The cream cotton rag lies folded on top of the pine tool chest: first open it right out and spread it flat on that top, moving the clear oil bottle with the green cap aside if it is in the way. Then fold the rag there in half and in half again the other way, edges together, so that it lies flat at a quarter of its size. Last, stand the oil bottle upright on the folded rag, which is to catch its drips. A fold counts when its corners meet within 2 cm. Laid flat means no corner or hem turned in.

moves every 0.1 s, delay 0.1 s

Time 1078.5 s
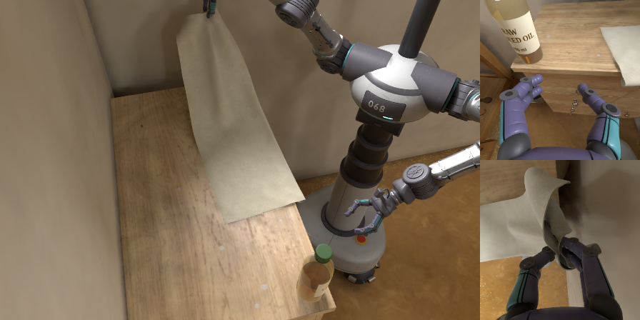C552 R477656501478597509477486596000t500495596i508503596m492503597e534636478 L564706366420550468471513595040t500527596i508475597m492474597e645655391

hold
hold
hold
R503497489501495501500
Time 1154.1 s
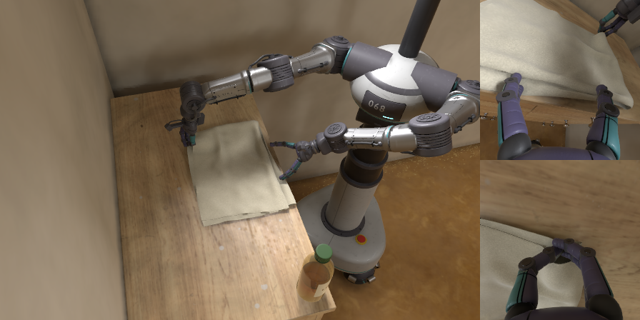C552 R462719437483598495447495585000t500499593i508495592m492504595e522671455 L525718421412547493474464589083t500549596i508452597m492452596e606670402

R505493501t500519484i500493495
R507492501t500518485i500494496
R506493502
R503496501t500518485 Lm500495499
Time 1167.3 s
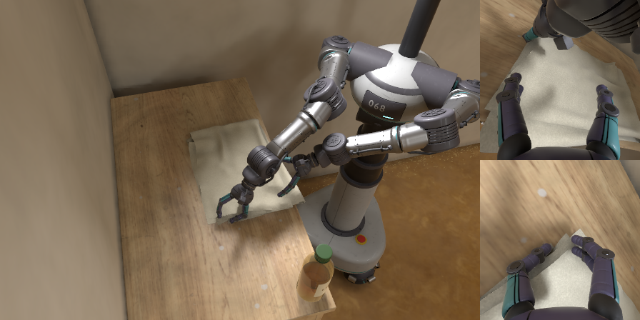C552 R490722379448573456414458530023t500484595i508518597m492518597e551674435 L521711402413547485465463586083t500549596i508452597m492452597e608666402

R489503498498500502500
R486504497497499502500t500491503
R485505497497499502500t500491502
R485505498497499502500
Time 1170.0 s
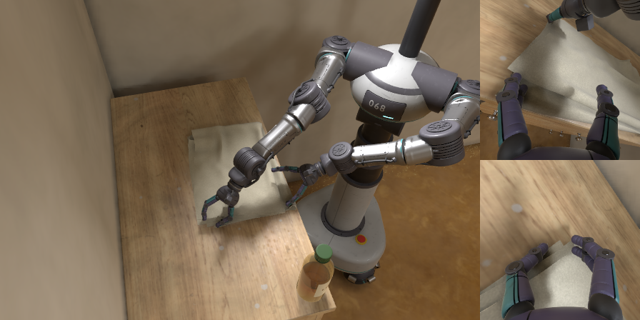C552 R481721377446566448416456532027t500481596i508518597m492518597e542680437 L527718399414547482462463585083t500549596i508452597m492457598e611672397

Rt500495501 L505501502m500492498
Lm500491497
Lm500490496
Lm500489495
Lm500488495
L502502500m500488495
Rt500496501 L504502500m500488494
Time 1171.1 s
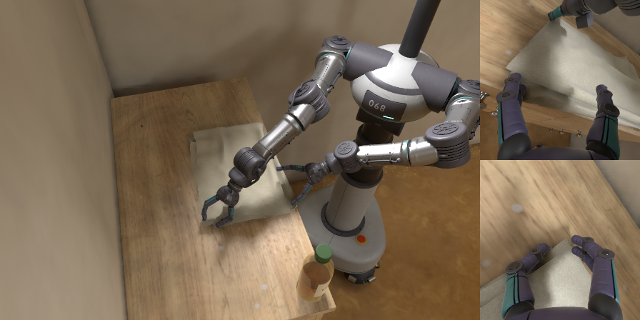C552 R481721377446566448416456532026t500481596i508518597m492518597e542680437 L530718400414547482462463585083t500549596i508452597m492454598e614671395

R503494502501500499500
R507496503501500498500t500501499 Lm500487494
R506498502t500503499 Lm500488494
Rt500504499 L500502500m500488494
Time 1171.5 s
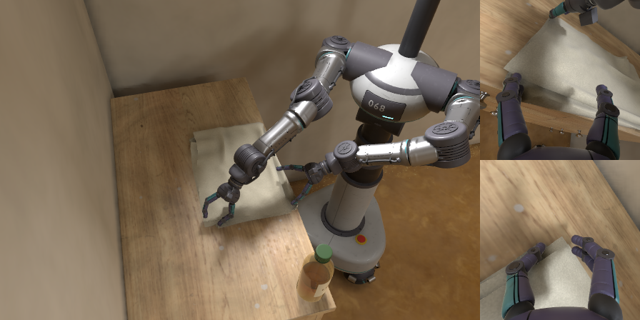C552 R482719378447568449415458532030t500477597i508518597m492518597e544677437 L530718400414547482462464585083t500549596i508452597m492452597e614671395

Lm500489494
hold
R500500499
R500503497502501502500
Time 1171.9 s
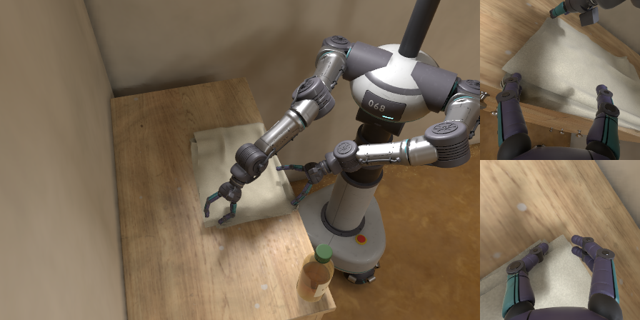C552 R483719378447568449415458531026t500481596i508518597m492518597e545676437 L530718400414547482462464585083t500549596i508452597m492450596e614671395

R501506495503500504500 Lm500491495
R502507496502500504500
R501506499 L501501500m500492496
R500505500500500500500t500498500 L501493500
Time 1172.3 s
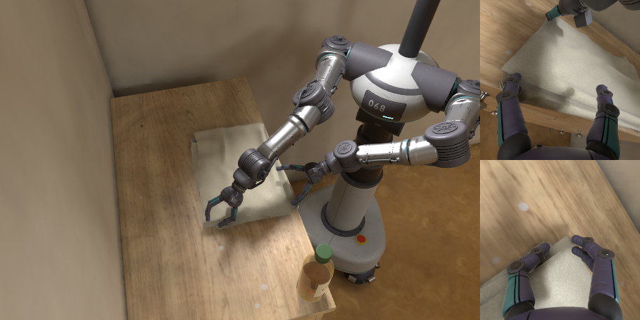C552 R483721376444566451417453531024t500483596i508518597m492518597e545680436 L530718400414547482462464585083t500549596i508452597m492450595e614671395

L497484499
Rt500495501 L484486496m500500501
Rt500494501 L474494494m500507504
Rt500493502 L478504496m500508504
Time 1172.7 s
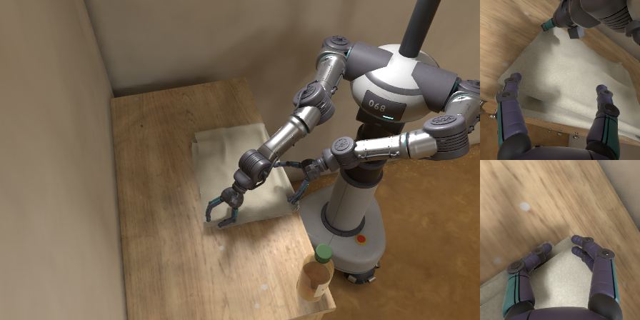C552 R484721376444566450417453531022t500485595i508518597m492518597e545680436 L525713399414547482462463585083t500549596i508452597m492444593e612667398

Rt500492502 L488512498m500507503
L496513499
Rt500491502 L500509500
L504504500
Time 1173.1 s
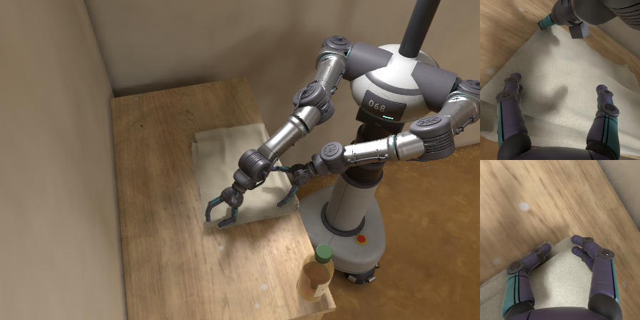C552 R483721376444566450417453531023t500484595i508518597m492518597e545680436 L521717398414547482462463585083t500549596i508452597m492451597e607672401

R499503501t500490502 L509502502
L512502504
Rt500490502 L514501504m500496499
Rt500489502 L513501504m500495498
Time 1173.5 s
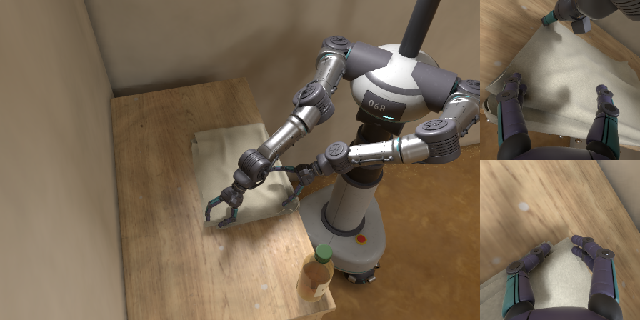C552 R483721376444566450417453531024t500483595i508518597m492518597e545680436 L525717399414547482462464585083t500549596i508452597m492456598e610672398

L511501503m500493497
Rt500489502 L507501502
Rt500488502 Lm500491497
Lm500491496
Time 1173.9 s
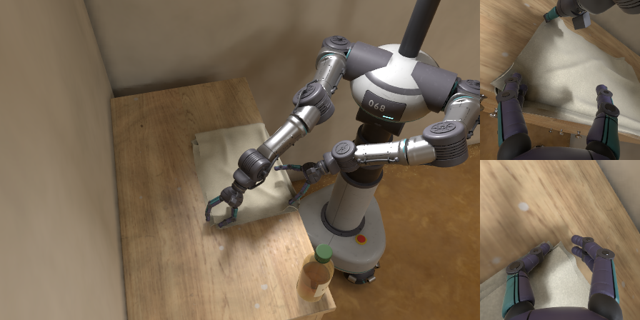C552 R483721376444566450417453531025t500483595i508518597m492518597e545680436 L528717400414547482462463585083t500549596i508452597m492456598e613671396

Lm500490496
Rt500488502
Lm500490496
Rt500487502 Lm500489495
R500500500 Lm500489495
R500493498 Lm500489495
R501489499500500498500 Lm500489495
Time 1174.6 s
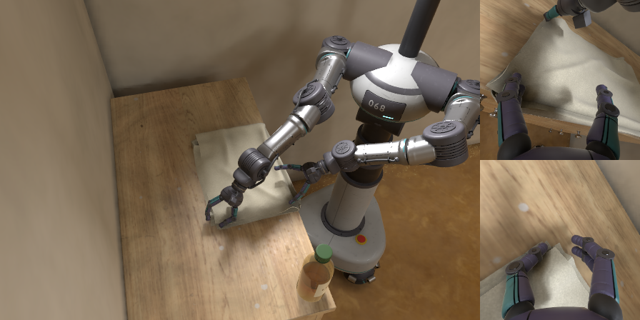C552 R483720376444567451417453531032t500475597i508518597m492518597e545679436 L528717400414547482462463585083t500549596i508452597m492453597e613671396

R503490504499501496500t500495500
R504495507499501496500t500507499
R502501506t500510499
R500503504500500499500t500509499 L501502499
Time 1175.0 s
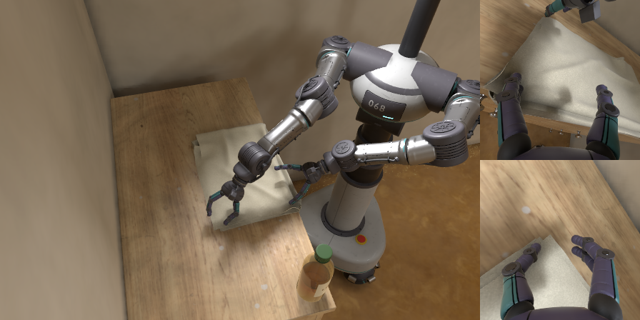C552 R485717378447569450415458532033t500474597i508518597m492518597e546675436 L528717400414547482462463585083t500549596i508452597m492452597e613671396

Rt500505499 Lm500490496
hold
hold
R500500500
R500500499 Lm500490495
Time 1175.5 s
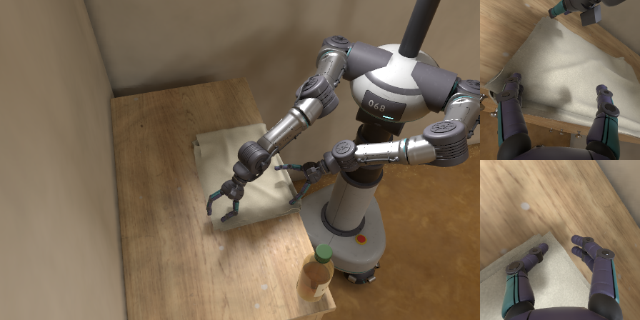C552 R484718379447569450415458532027t500481596i508518597m492518597e547674436 L528717400414547482462464585083t500549596i508452597m492452597e613671396

R504501492500499504500
R507502486500498506500
R506506489500499504500 Lm500490494
R503510496
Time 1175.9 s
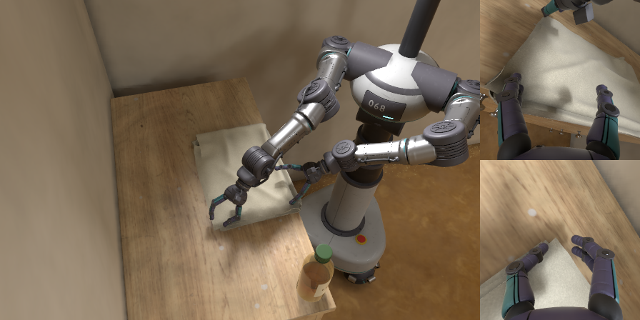C552 R486719375445566449417454530026t500481596i508518597m492518597e548677435 L529717400414547482462464585083t500549596i508452597m492452597e613671396

R501509499 Lm500490494
R500506500
R499504500
R498504500500500500500t500497501
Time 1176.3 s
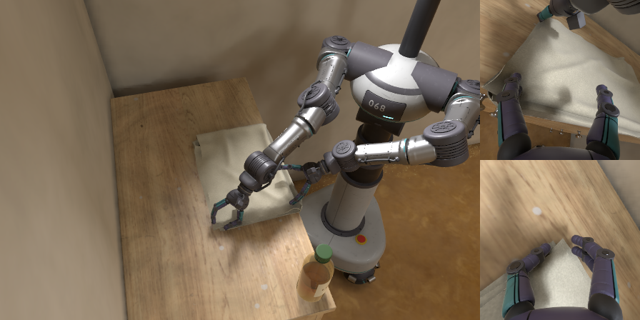C552 R487721374444565449417453531023t500484595i508518597m492518597e548679435 L529717400414547482462464585083t500549596i508452597m492451596e613671396

R495503500499500501500t500496501 L496502499m500492496
R492503500498499502500t500495502 L492502498
R488503499497498502500t500494502 L489502497m500494498
R486504498496498502500t500494502 L486502496m500496499
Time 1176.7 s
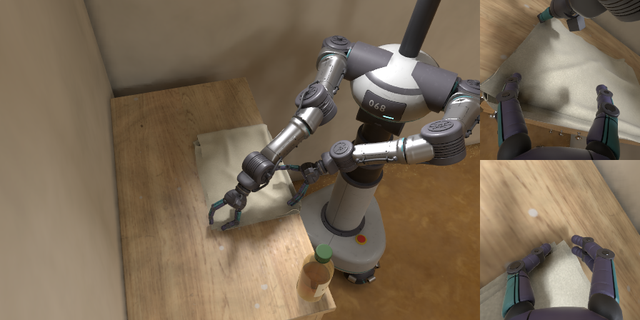C552 R485721374443563447418452531023t500484595i508518597m492518597e547680435 L527717400414547481462464585083t500549596i508452597m492447594e612671397

R485504498495498503500t500493502 L486503496m500499500
R486504499496498503500 L487503497m500501501
R491504500498499502500t500493502 L492503498m500503502
Rt500493502 L496503499m500505503
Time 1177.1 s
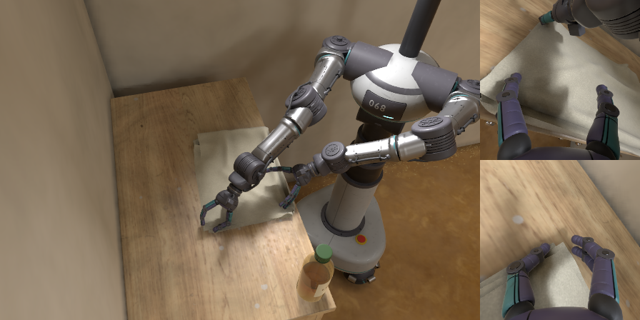C552 R480721373443557441419451532024t500483596i508518597m492518597e541683438 L521717398414547481462464585083t500549596i508452597m492444593e608672400

Rt500492502 Lm500506503
Lm500507503
L499503501m500508504
L503503502m500509504
Rt500491501 L507502502m500509504
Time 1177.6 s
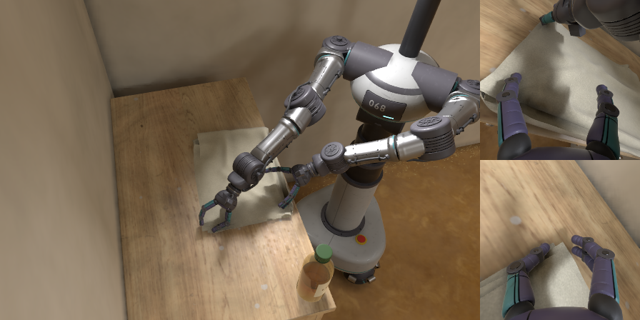C552 R479721373443556440419451532025t500483596i508518597m492518597e540684438 L522717398414547481462464585083t500549596i508452597m492448595e607672400

L509502503m500507502
Rt500491502 L511502504m500504501
Rt500491502 L511501503m500500499
L510501503m500496499
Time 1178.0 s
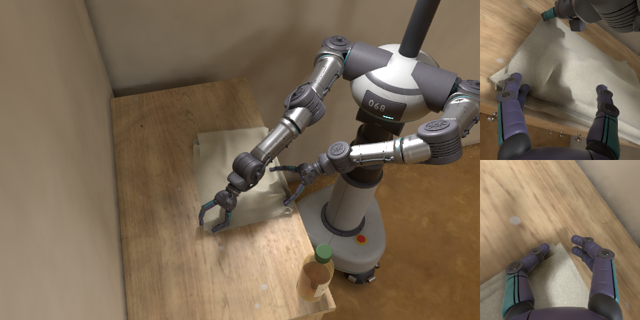C552 R479721373443556440419451532025t500482596i508518597m492518597e540684438 L526718400414547482462464585082t500549596i508452597m492459599e610672398

Rt500490502 Lm500494498
R498503501 L502500500m500492498
R498497500 Lm500491497
R500490500501501499500 Lm500490497
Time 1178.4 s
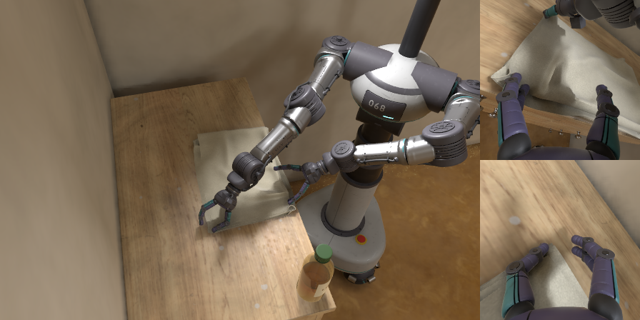C552 R479721373443557441419451532027t500480596i508518597m492518597e540684438 L528717400414547482462463585083t500549596i508452597m492458599e612671396

R505490507503502495500 Lm500490497
R509493514504503492500t500502499 Lm500490496
R507497510503502494500t500507499 L500501500m500491496
Rt500507499 Lm500491496
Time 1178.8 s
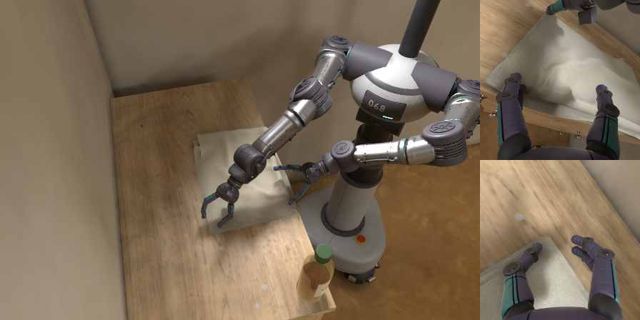C552 R481717377446563445416457533033t500475597i508518597m492518597e543676437 L528717400414547482462463585083t500549596i508452597m492454598e613671396

R500500501t500505499 Lm500491496
Lm500490496
Lm500490495
hold
L501501498
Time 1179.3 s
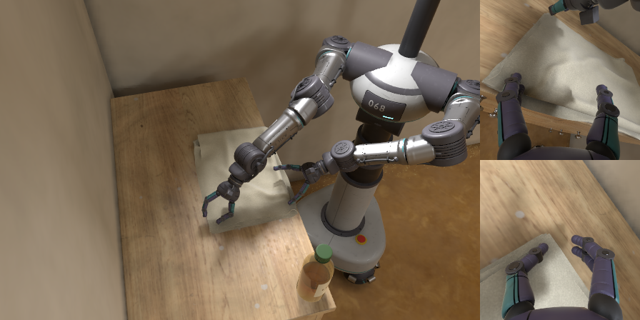C552 R482717377446564445416457532027t500481596i508518597m492518597e544675437 L528717400414547482462463585083t500549596i508452597m492453597e612671396

L501500496
L501493497m500491496
L502484497
L509475494m500499500
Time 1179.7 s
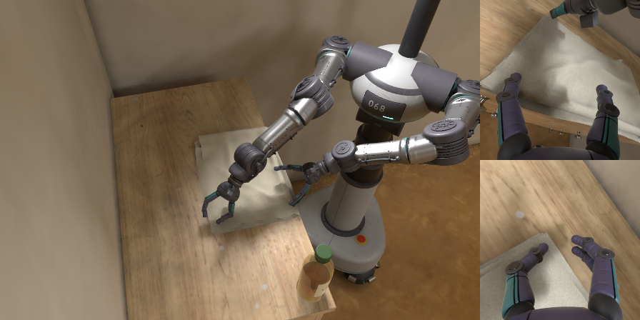C552 R482718377446564445416457532026t500481596i508518597m492518597e544675437 L528715399414547482462463585083t500549596i508452597m492446594e613670396

L515473492m500505503
L512483494m500507504
L504494498
R500500500 L500499500
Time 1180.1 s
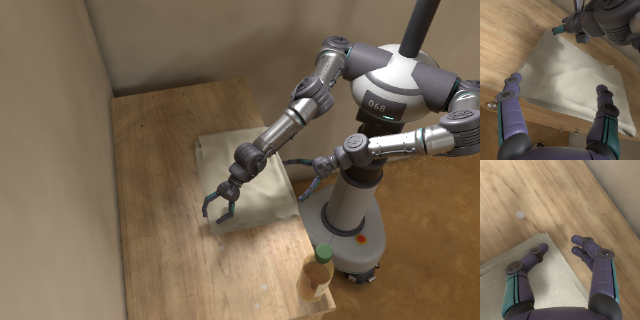C552 R482717377446564445416457532026t500481596i508518597m492518597e544675437 L533707396414547482462463585083t500549596i508452597m492449596e618662396

Lm500502500
hold
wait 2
L501499501
hold
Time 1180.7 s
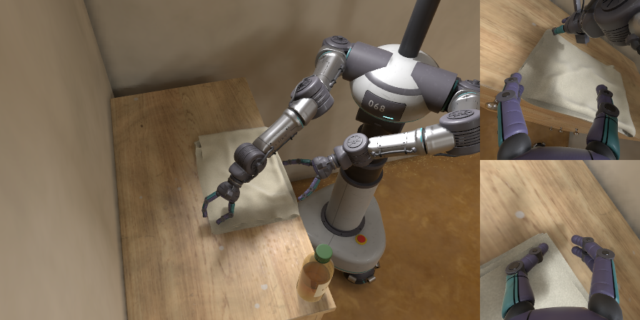C552 R482717377446564445416457532026t500481596i508518597m492518597e544675437 L533706396414547482462463585083t500549596i508452597m492452597e619661396

hold
hold
R497488511500502499500t500496500i500504500m500504500
R495478521501504497500t500493500i500507500m500507500
R495481525501506495500t500490500i500510500m500510500
